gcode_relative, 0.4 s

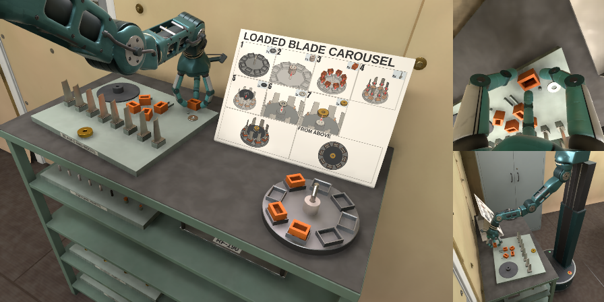R 672 -53 44, 0 0 -100, -97 -23 0, 46, tips 0 -32 153, 27 15 153, -27 16 152. Base. Camera -165 -396 523, 77 22 -59, 30 -95 4

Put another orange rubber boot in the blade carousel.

G91 G1 X0.0 Y0.0 Z0.0 A0.0 B0.0 C0.0 S35.0
M100 (thumb) 0.0 7.8 0.0
M100 (index) -5.9 -3.4 0.0
M100 (middle) 5.2 -3.0 0.9
